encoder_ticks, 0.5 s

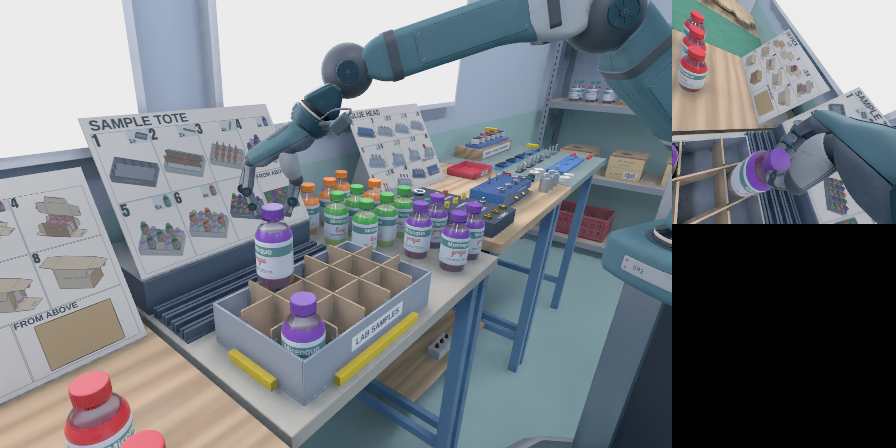R joints 27 40 69 34 0, 700 -302 189, 0 0 -100, 90 -44 0, 28, tips 15 24 124, 22 67 126, 4 66 125. Torso joints 610. Base. Camera 888 293 412, -42 -83 -37, -90 44 3
2350,2504,2833,2435,2047,28,15,24,124,22,67,126,4,66,125,610,0,0,2048

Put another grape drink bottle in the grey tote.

2349,2512,2845,2416,2047,13,18,46,118,20,53,122,4,61,123,610,0,0,2048
